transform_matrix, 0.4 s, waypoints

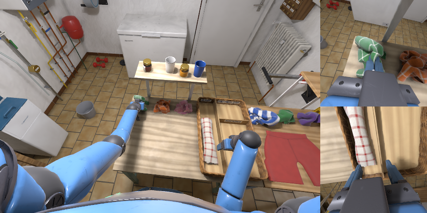R 396 -324 171, 18 0 -98, 1 -100 0, 71. L 732 222 66, 74 0 -67, 0 -100 0, 6. Base. Head 6 54. Camera 104 7 918, 58 6 -81, 10 -99 0
right matrix: 0.983 0.010 0.182 0.396 0.010 -1.000 0.001 -0.324 0.182 0.000 -0.983 0.171; gripper: 0.071
left matrix: 0.670 -0.002 0.742 0.732 0.000 -1.000 -0.003 0.222 0.742 0.002 -0.670 0.066; gripper: 0.006
base: 0.000 0.000 0.000
head: 0.100 0.946

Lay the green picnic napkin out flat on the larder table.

right matrix: 0.812 0.336 0.477 0.401 0.280 -0.942 0.187 -0.242 0.512 -0.019 -0.859 0.184
left matrix: 0.604 -0.156 0.782 0.621 -0.091 -0.988 -0.127 0.176 0.792 0.006 -0.610 0.172; gripper: 0.002
